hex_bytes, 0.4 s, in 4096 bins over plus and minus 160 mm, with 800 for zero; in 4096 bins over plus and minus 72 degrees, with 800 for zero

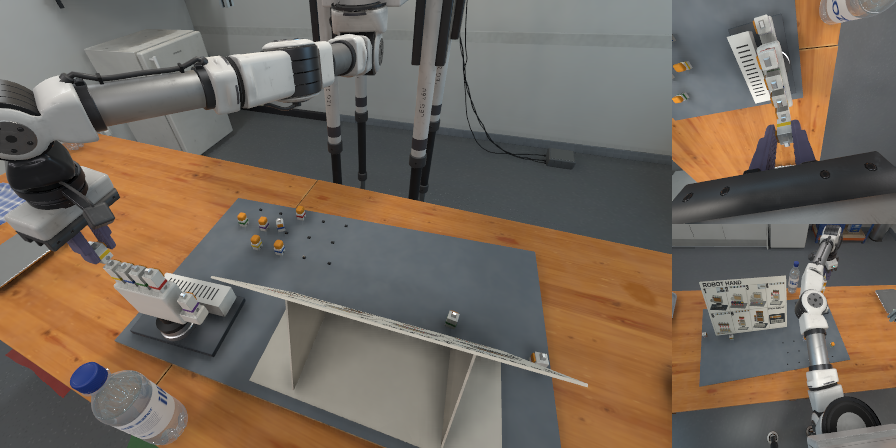R -403 337 320, -23 97 7, -28 0 -96, 21. Base. Camera 591, -5 70 72, 100 8 0

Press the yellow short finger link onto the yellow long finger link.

8357FF8AE800800800FFE800800800
